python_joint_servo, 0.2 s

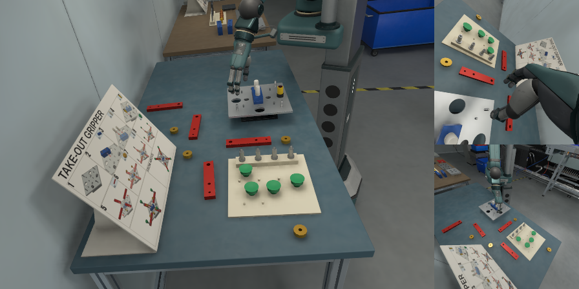R joints -84 31 110 7 -12, 113 554 178, 12 -8 -99, -6 99 -8, 70, tips 15 4 124, 24 89 125, 6 89 125. Torso joints 708. Base. Camera -362 1382 642, 47 -65 -59, -85 -52 -11
arm.servo_j([-1.461, 0.534, 1.916, 0.121, -0.213])
arm.gripper.move(0.070)
arm.move_thumb(0.015, 0.004, 0.124)
arm.move_index(0.024, 0.089, 0.125)
arm.move_middle(0.006, 0.089, 0.125)
torso.move(0.708)
base.move(0.000, 0.000, 0.000)

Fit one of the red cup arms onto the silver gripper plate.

arm.servo_j([-1.479, 0.676, 1.740, 0.218, -0.152])
